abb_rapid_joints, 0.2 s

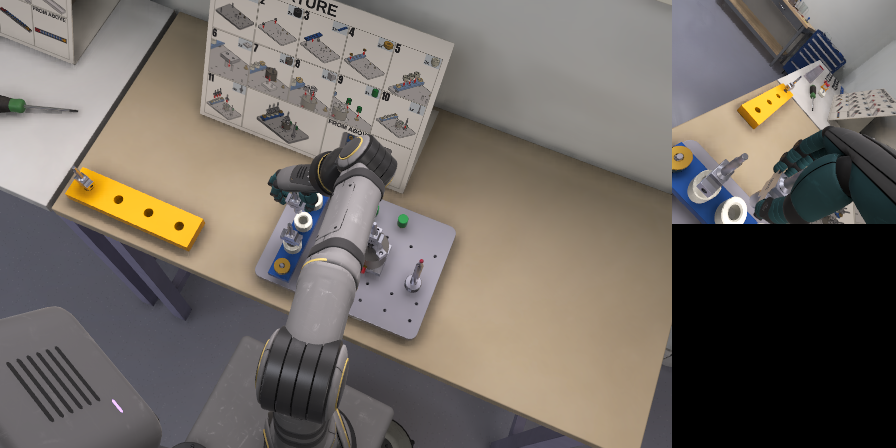R joints -46 3 -34 109 42 69 -99, 377 184 136, 0 1 -100, -8 100 1, 29, tips 14 19 106, 18 61 106, 4 61 105. Torso joints 474. Base. Camera 9 -63 1126, 34 16 -93, 44 -90 1
MoveAbsJ [-46.0,3.1,-34.2,109.0,42.4,69.1,-98.5], vmax, fine, tool0;
g_MoveTo 29.3;
Set_thumb [13.7,18.9,106.0];
Set_index [17.6,60.9,106.0];
Set_middle [4.4,60.7,104.9];
Set_torso [474.4];
Set_base [0.0,0.0,0.0];

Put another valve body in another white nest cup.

MoveAbsJ [-44.8,4.0,-34.8,110.9,43.1,68.4,-101.7], vmax, fine, tool0;
g_MoveTo 14.8;
Set_thumb [13.5,31.5,103.7];
Set_index [17.3,54.0,104.8];
Set_middle [4.1,54.8,103.1];
Set_base [0.1,0.1,0.0];
